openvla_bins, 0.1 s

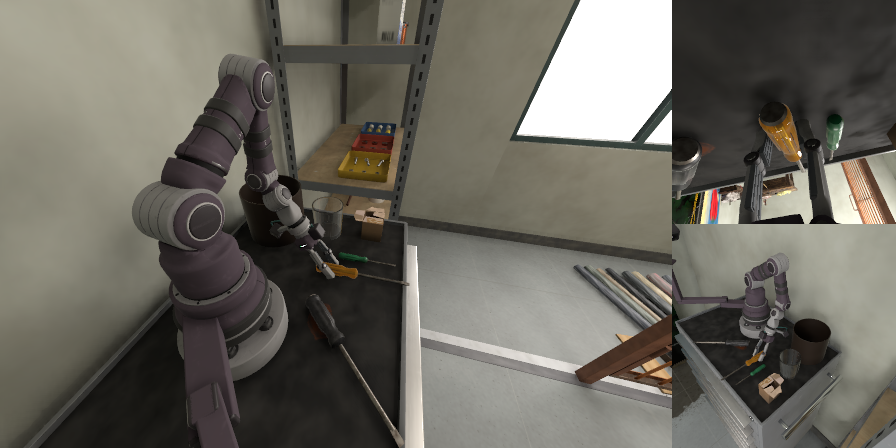R -13 93 498, 51 75 42, 25 -60 76, 24. Camera 1360, 0 -79 -61

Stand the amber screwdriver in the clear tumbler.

128 128 128 128 128 128 0
